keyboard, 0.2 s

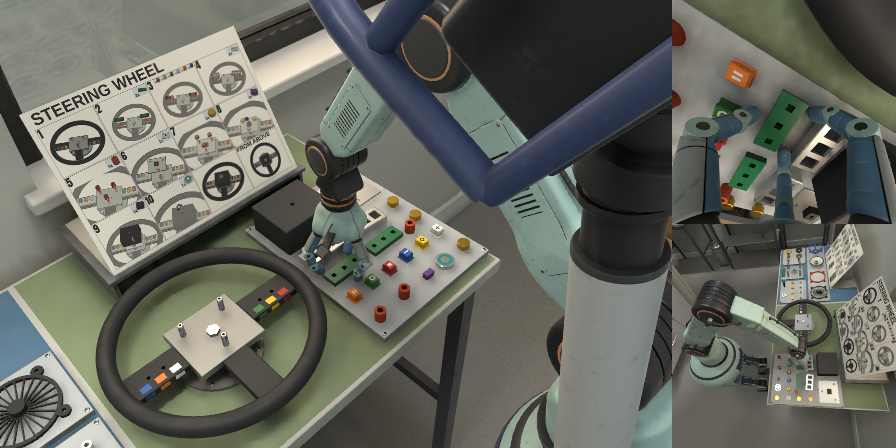R -28 809 773, -1 100 0, -69 -1 73, 62, tips 0 -39 146, 33 20 147, -33 20 146. Base. Camera 823, -3 68 74, 100 5 0

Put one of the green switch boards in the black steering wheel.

-
